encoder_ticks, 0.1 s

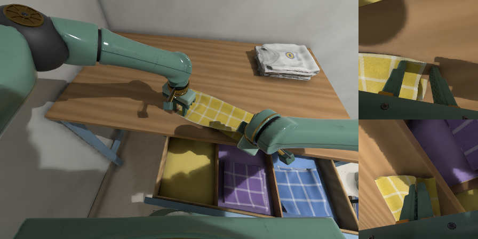R joints 71 53 -88 140 80 -126 73, 398 -232 823, 40 -22 -89, -73 51 -45, 2. L joints 107 3 -121 79 121 -70 55, 520 -1 805, 2 -2 -100, 58 82 0, 40. Torso joints 254. Base. Head 0 57. Camera 172 0 1274, 54 0 -84, 0 -100 0
2854,2650,1044,3642,2963,617,2884,2,3265,2086,668,2947,3423,1254,2676,40,254,0,0,2048,2047,2698

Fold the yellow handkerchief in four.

2854,2650,1045,3642,2963,617,2884,0,3261,2085,668,2943,3420,1256,2674,40,254,0,0,2048,2047,2698
